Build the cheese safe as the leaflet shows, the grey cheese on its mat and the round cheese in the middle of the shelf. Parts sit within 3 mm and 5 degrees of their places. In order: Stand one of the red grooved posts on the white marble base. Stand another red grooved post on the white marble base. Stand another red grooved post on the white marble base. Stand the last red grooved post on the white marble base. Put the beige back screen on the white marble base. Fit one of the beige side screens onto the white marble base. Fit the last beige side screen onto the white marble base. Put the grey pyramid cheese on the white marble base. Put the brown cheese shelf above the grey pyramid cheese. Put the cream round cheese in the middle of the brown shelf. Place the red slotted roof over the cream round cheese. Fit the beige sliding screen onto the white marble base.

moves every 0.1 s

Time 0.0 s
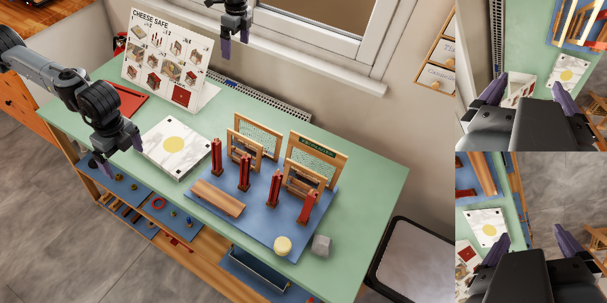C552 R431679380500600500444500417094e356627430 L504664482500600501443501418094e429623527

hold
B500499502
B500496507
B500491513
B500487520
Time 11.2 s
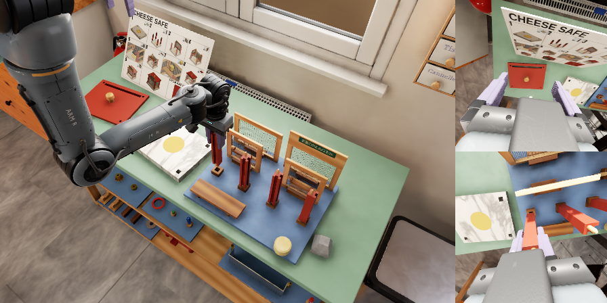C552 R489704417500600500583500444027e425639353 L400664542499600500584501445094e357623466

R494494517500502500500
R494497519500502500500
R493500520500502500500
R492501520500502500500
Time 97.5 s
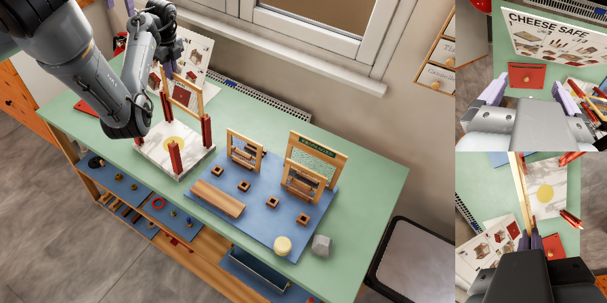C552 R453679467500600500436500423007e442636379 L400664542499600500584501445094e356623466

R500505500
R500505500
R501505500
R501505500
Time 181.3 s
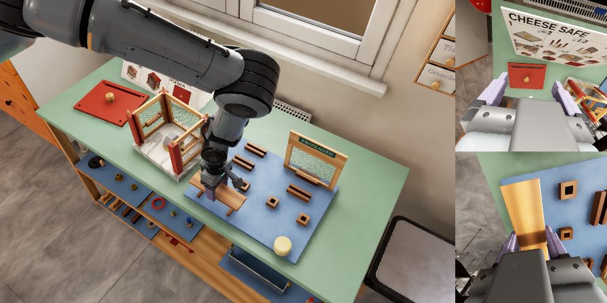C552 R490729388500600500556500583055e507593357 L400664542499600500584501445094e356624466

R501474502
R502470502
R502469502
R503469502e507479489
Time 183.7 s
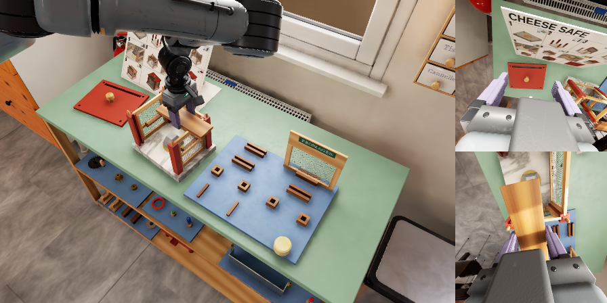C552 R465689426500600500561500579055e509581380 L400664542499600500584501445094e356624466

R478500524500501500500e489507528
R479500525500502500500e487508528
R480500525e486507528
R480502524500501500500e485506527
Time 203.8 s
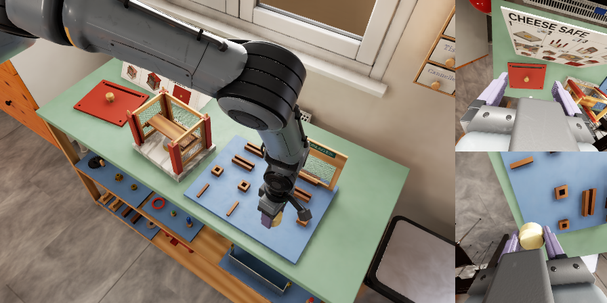C552 R528713358500600500563500578049e510574333 L400664542499600500584501445094e357624466

R481488523
R481488523
R481487524
R481486523
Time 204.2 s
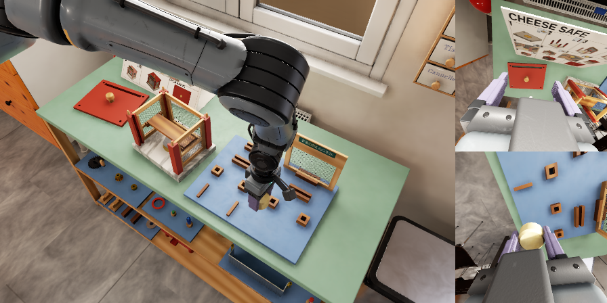C552 R520707368500600500563500578049e510572332 L400664542499600500584501445094e357624466

R480486521
R481485522
R482485522
R481485523e503497508
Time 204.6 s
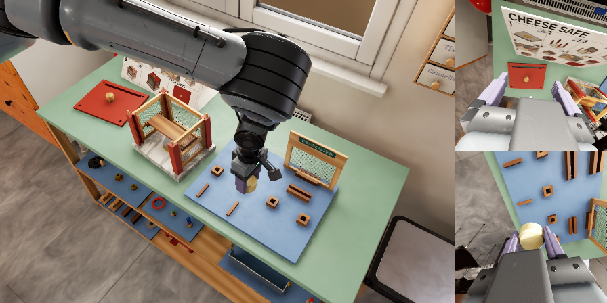C552 R511700378500600500563500578049e511570333 L400664542499600500584501445094e356624466

R479485523e504496510
R479485523e503499509
R479486521e503500510
R480486522e503501512
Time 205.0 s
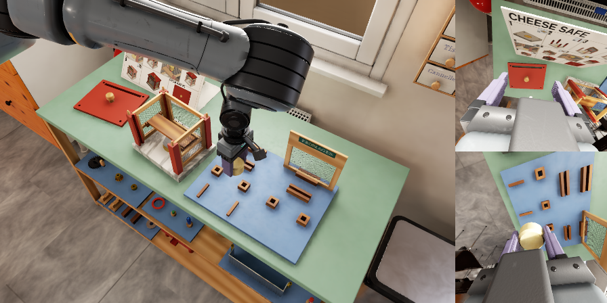C552 R502694388500600500563500578049e512570337 L400664542499600500584501445094e357624466

R481487524
R480488525
R481488525
R480490525
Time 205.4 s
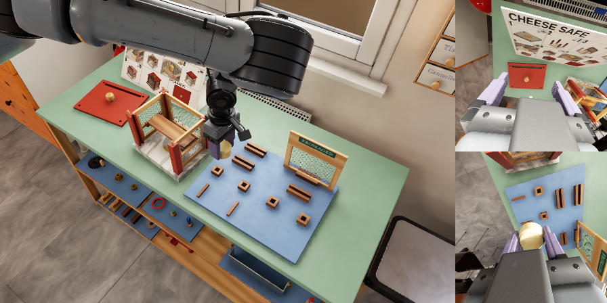C552 R493688398500600500563500578049e513571344 L400664542499600500584501445094e357624466

R477492525
R476494525
R477497526
R477499525e499507533
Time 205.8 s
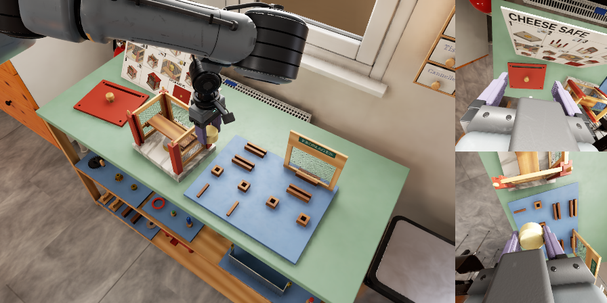C552 R485686408500600500563500578049e514574356 L400664542499600500584501445094e357624466

R476500524e498507533
R477500524e496508532
R477501525e494509532
R477501525e493508532
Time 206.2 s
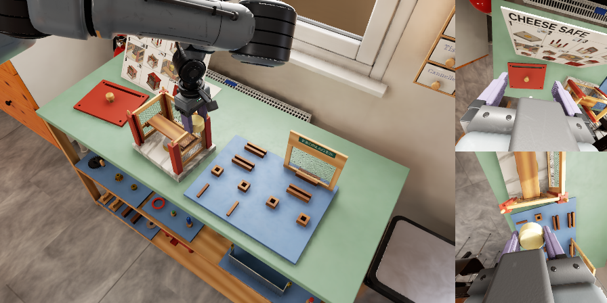C552 R474686419500600500563500578049e512578370 L400664542499600500584501445094e357624466

R477500525
R478500524
R478500524500501500500
R477501522
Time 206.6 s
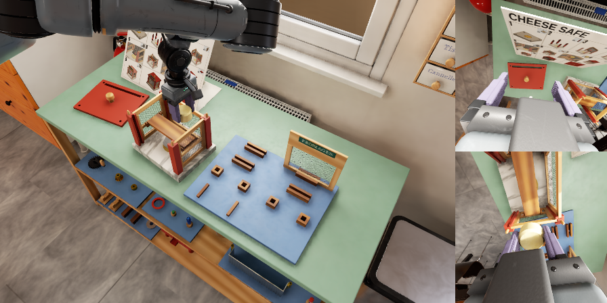C552 R463686431500600500564500577049e508581383 L400664542499600500584501445094e357624466

R477501521
R477502522
R478505523
R481512521
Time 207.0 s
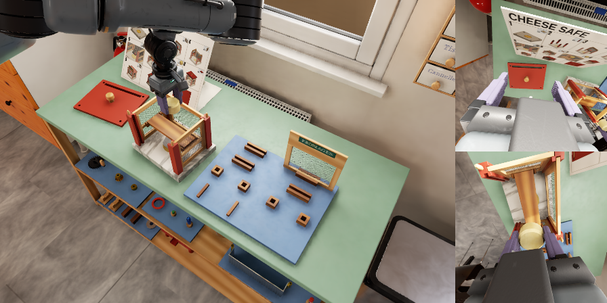C552 R453688440500600500564500577049e501585395 L400664542499600500584501445094e357624466

R485520517e483511520
R491527509e486513512
R496531503e489515505
R499533499
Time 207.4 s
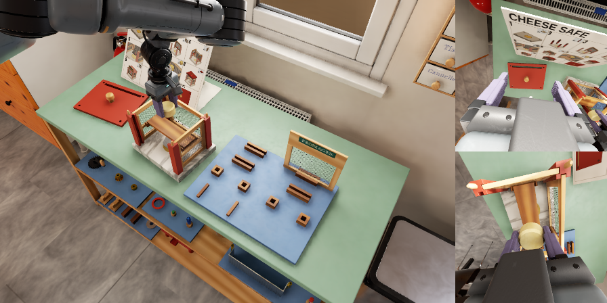C552 R448699445500600499564501577049e495591401 L400664542499600500584501445094e357624466

R500532499
R500528500
R500523501
R500517501
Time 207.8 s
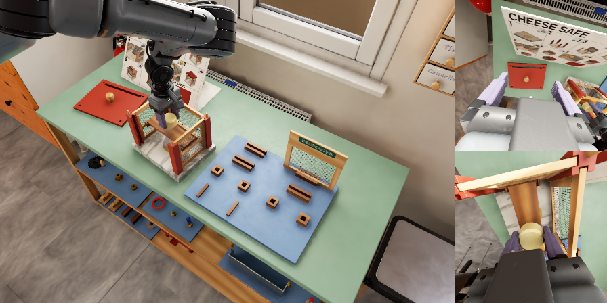C552 R448710445500600499564500577049e490598401 L400664542499600500584501445094e357624466

R500511500
R500505500
hold
hold
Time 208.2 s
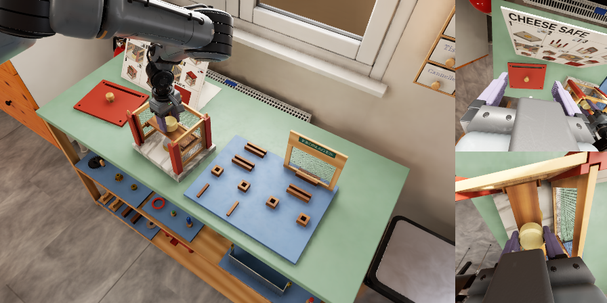C552 R448715445500600500564500577049e489600402 L400664542499600500584501445094e357624466

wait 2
R500500500
R500501499
R499503498
R499503498
R499502499
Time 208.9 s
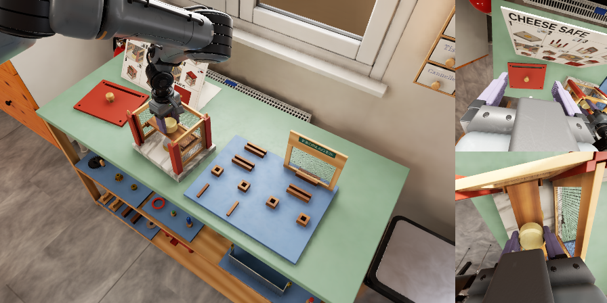C552 R448716445500600500564500577049e489600401 L400664542499600500584501445094e357624466

hold
hold
R500501500
hold
R500501500
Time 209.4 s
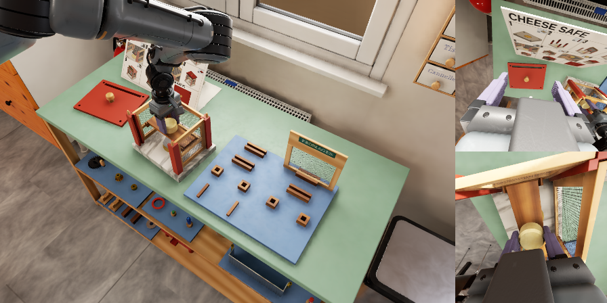C552 R448716444500600500564500577049e489600401 L400664542499600500584501445094e357624466

R500501500
R500501500
R500501500
R499502501
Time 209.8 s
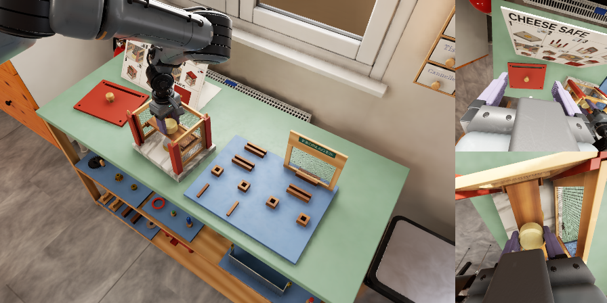C552 R448717444500600500564500577049e488601401 L400664542499600500584501445094e357624466

R499502501
R500502500
R500500500
hold
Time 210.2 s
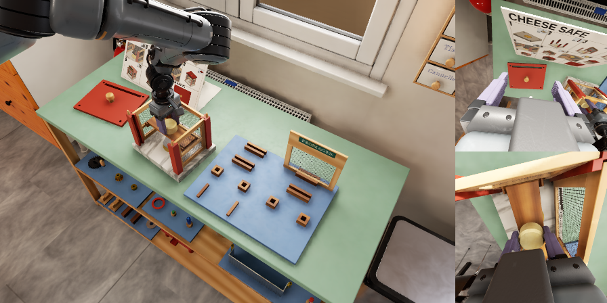C552 R448717445500600500564500577049e488601401 L400664542499600500584501445094e357624466

R500500500
hold
hold
hold
R501500500500500500519
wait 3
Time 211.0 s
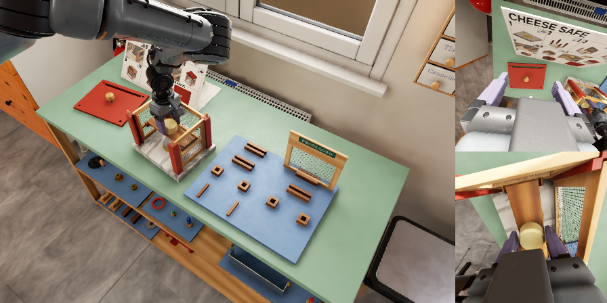C552 R448717445500600500564500577063e488601401 L400664542499600500584501445094e357624466

hold
hold
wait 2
R500493500
R499484499
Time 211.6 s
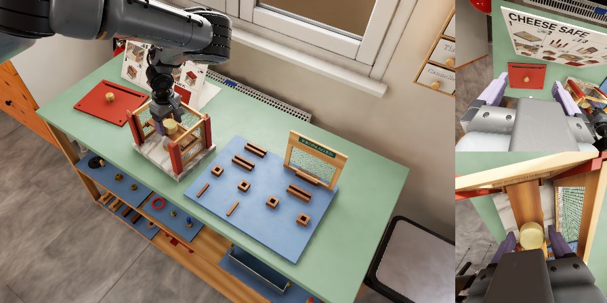C552 R448716444500600500564500577068e489601401 L400664542499600500584501445094e357624466

R500475500
R500471500
R500474501
R500482500
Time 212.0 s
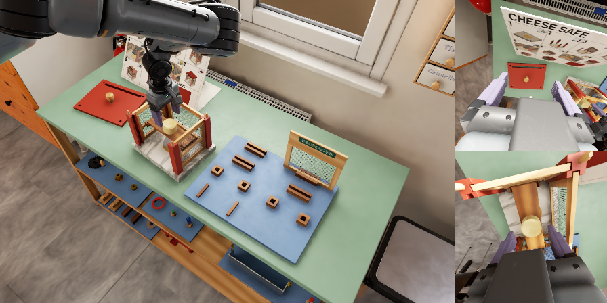C552 R448705445500600500564500577068e493596400 L400664542499600500584501445094e357624466

R500491500
hold
hold
R500500500
hold
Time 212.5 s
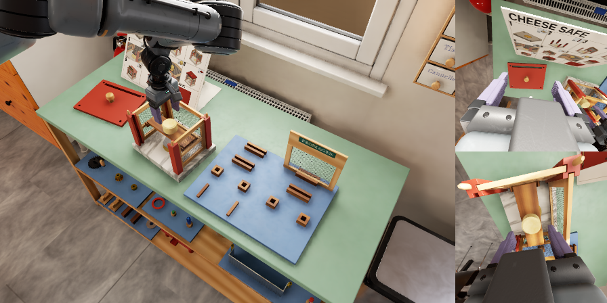C552 R448702445500600500564500577068e494595400 L400664542499600500584501445094e357624466

R501497500
R501491500
R501484500500500500497
R501478500
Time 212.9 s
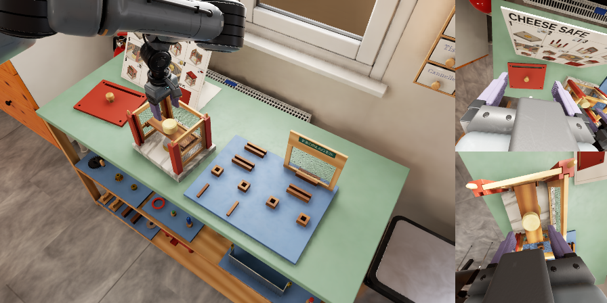C552 R448698445500600500564500577068e495593400 L400664542499600500584501445094e357624466

R504473498e510482500
R507468497e512480497
R516472494500500500497e515482489
R528483489500499500500
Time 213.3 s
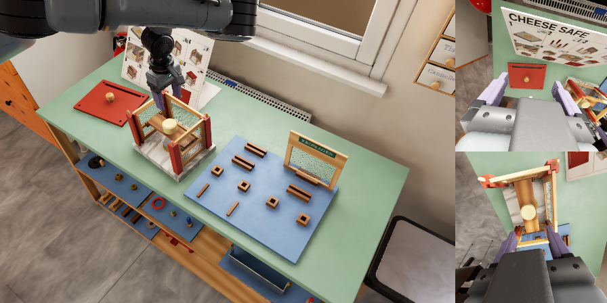C552 R453685443500600501564499577062e500585397 L400664542499600500584501445094e357624466

R536493487
R539496488499499500500
R539497489500499500496
R539497490500499500500
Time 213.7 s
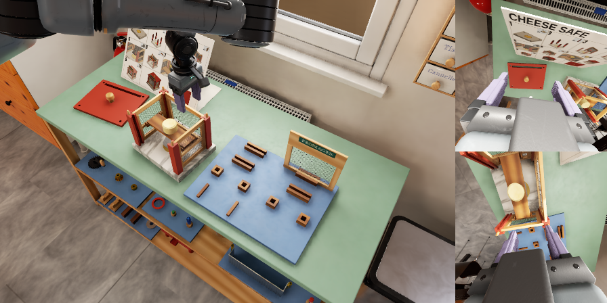C552 R470683437500600500562500578058e508580386 L400664542499600500584501445094e357624466

R538498489
R537499489500499500500
R537499488500499500497e508489479
R536498488
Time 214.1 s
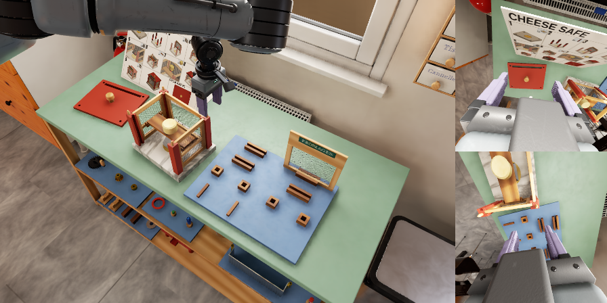C552 R487682433500600500561500579055e512576375 L400664542499600500584501445094e357624466

R537497488500499500500
R537498488500499500500
R538499489500499499496
R538500489
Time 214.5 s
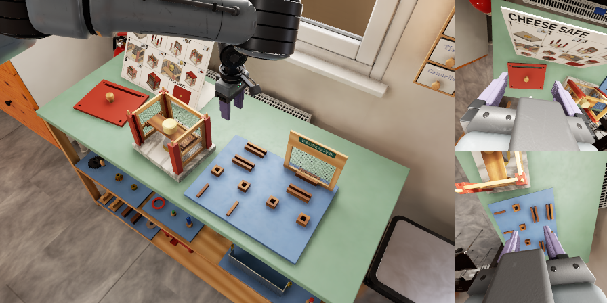C552 R501682428500600500560500580051e514573367 L400664542499600500584501445094e357624466

R539499489500499500500
R540498489
R540499489500499500497e502493493
R539501488
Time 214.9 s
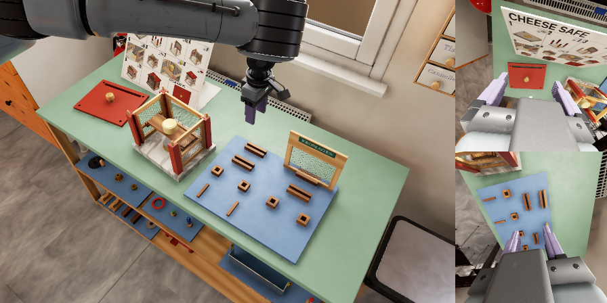C552 R521682423500600500559500581048e515570363 L400664542499600500584501445094e357624466

R538501488
R537501488500499500500
R537500488500499500497
R538498488
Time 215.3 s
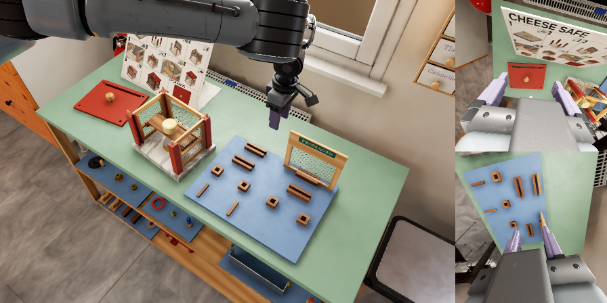C552 R537682417500600500558501581045e515570361 L400664542499600500584501445094e357624466

R539497488500499499500
R538497488
R537498488500499500496
R538499488500499500500
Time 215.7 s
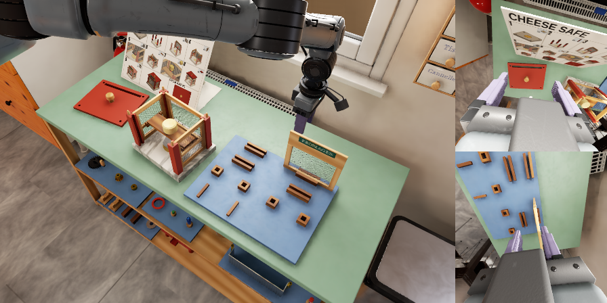C552 R554680412500600500557500582041e515570364 L400664542499600500584501445094e357624466

R535500490
R529502491
R520505493500499499500
R512509496
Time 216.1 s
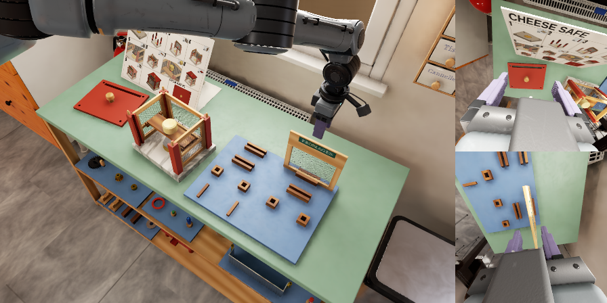C552 R566682409500600500556500583041e513574371 L400664542499600500584501445094e357624466

R505508499
R501504501
R501501500
hold
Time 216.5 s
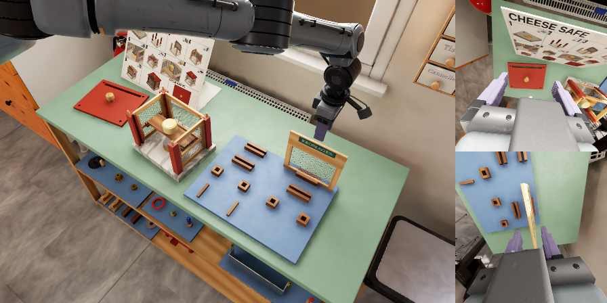C552 R566684409500600500556500583041e512576374 L400664542499600500584501445094e357624466

hold
hold
L497504496
L495508492500499500494
L492513488
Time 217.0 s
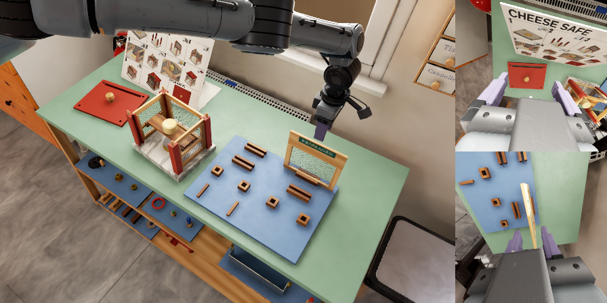C552 R566684409500600500556500583041e512576374 L399666540499600500584501446094e356626464

L491515486500498500489
L488520482500497500500
L485523478500497500494
L484525475500498500500
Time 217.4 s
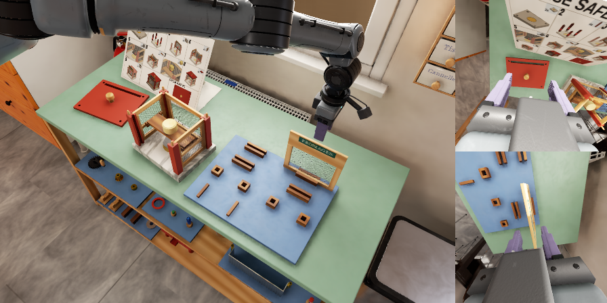C552 R566684409500600500556500583041e512576374 L394674532499600501586501449077e351631456

L485526474500498500495
L485526474500497500500
L484526475500497500495
L484525475500497500500
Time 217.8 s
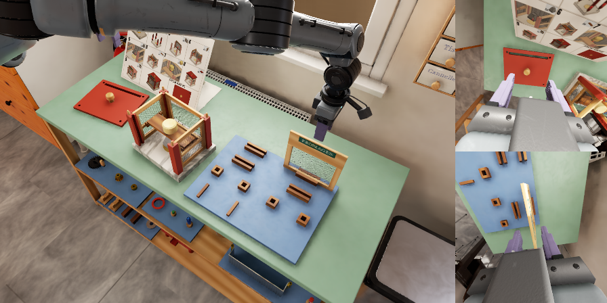C552 R566684409500600500556500583041e512576374 L387686521499600501588501452067e343637444

L484524476500497500495
L486526479500497500500
L487529482500498500497
L490533485500499500500
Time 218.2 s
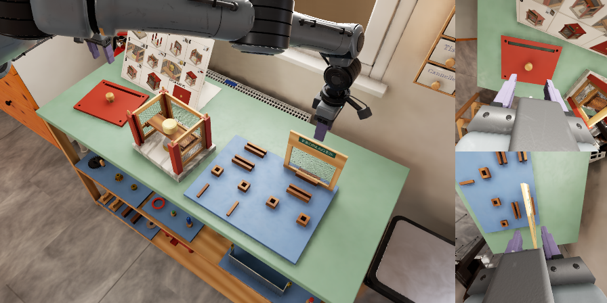C552 R566684409500600500556500583041e512576374 L382696513499600501590501456059e335639435

L492536487500499500500
L494537491
L495537494
L496532497
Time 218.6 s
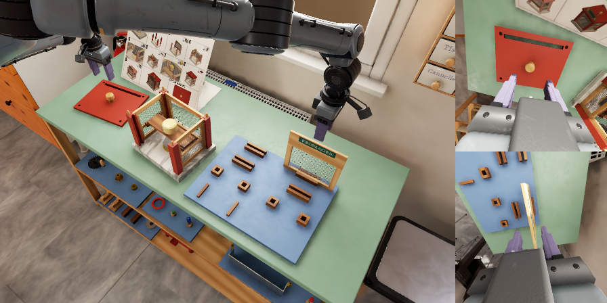C552 R566684409500600500556500583041e512576374 L378714507499600501590501457059e328639436

L498526499500500500497
L499520499
L499514498
L499508498
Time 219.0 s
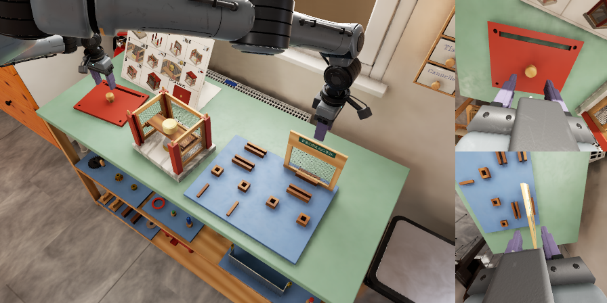C552 R566684409500600500556500583041e512576374 L377723507499600500590501457059e327639438

hold
hold
hold
hold
L500503500
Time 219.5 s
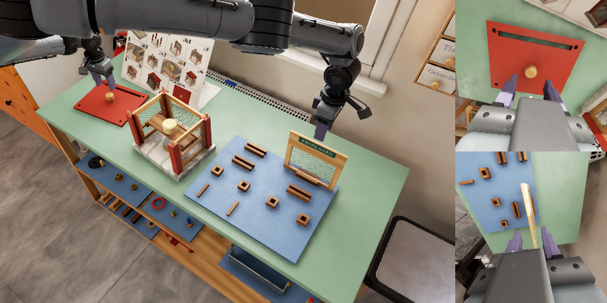C552 R566684409500600500556500583041e512576374 L377724506499600501590501457056e327639439

L500507499500500500497
L499512499
L499516500
L500520501500500499496
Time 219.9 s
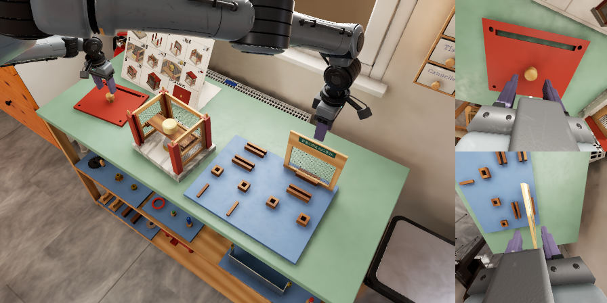C552 R566684409500600500556500583041e512576374 L377728506499600500590501457053e327639440

L501522501500500499494
L501520501e505496514
L500516501
L499512501
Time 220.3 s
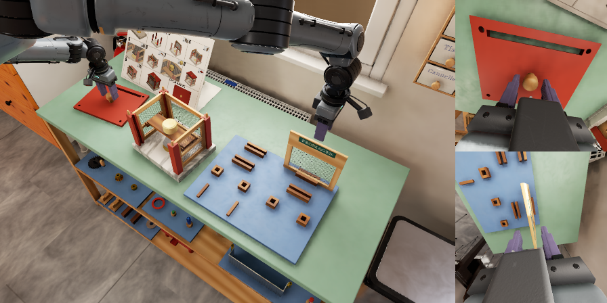C552 R566684409501600500556500583041e512576374 L377737507500600500590501457047e329637446

L500509498
hold
hold
hold
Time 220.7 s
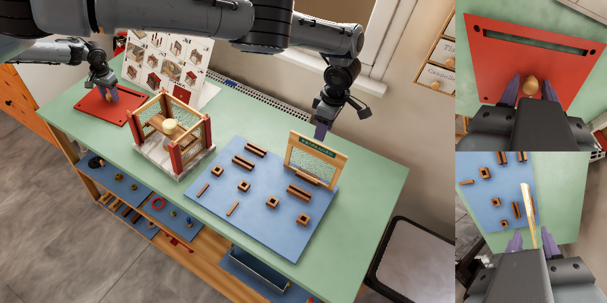C552 R566684409500600500556500583041e512576374 L377740507500600500590500457047e330637446

hold
hold
L500500500500500500460
L500500500500500500460
L500500500500500500460
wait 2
L500500500500500500465
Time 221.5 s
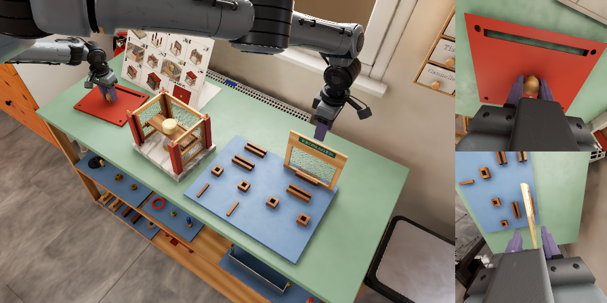C552 R566684409500600500556500583041e512576374 L377740507500600500590501457032e330637446

hold
hold
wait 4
Le499499504
Le495497511
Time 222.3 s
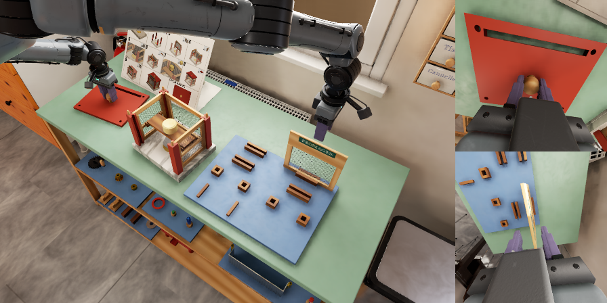C552 R566684409500600500556500583041e512576374 L377740506500600500590500457031e329637447

Le492496516
Le492495517
Le493495518
Le495494519
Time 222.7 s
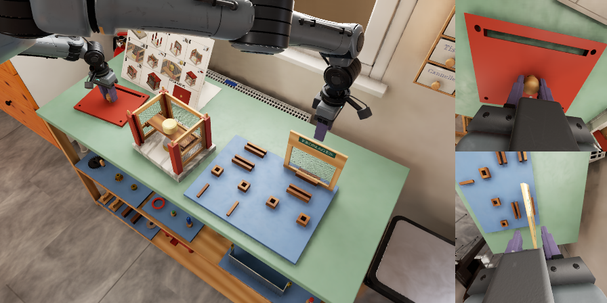C552 R566684409500600500556500583041e512576374 L377740506500600500590500457031e326635454

Le496493520
Le497492520
Le498491520
Le499491520
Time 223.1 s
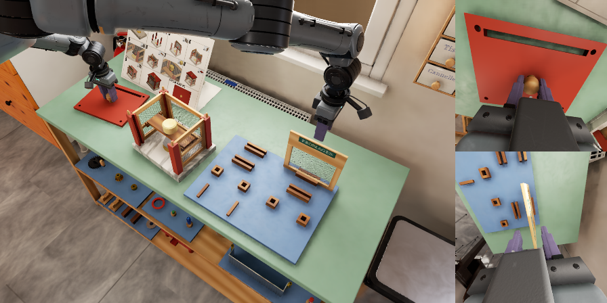C552 R566684409500600500556500583041e512576374 L377740506500600500590500457031e324631462

Le501491519
Le502491518
Le503487523
Le504483530
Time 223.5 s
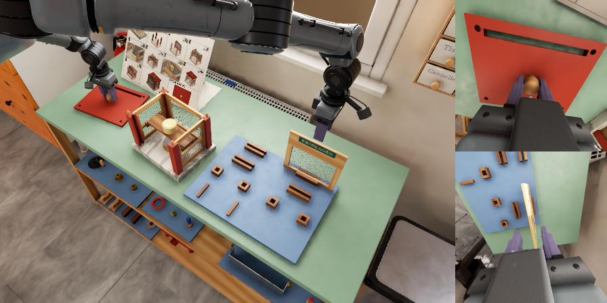C552 R566684409500600500556500583041e512576374 L377740507500600501590500457031e324628469

Le504487521
Le505490516
Le505491515
Le506490515
